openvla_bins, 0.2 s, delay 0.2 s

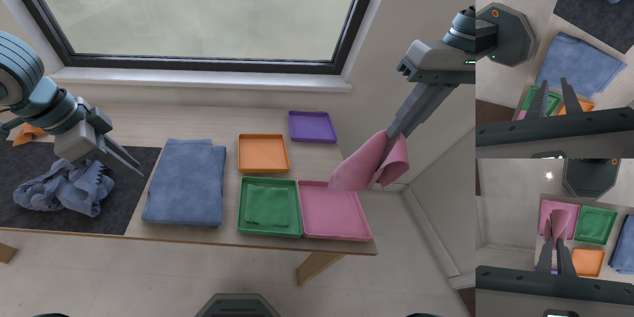R 335 -56 412, 0 66 75, -100 -5 5, 10. L -237 28 452, 23 54 81, -50 -65 57, 28. Base. Head 0 49. Camera 636, 0 -66 -75

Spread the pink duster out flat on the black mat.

103 120 116 128 133 133 10 128 128 128 128 128 128 56 128 128 128 128 128
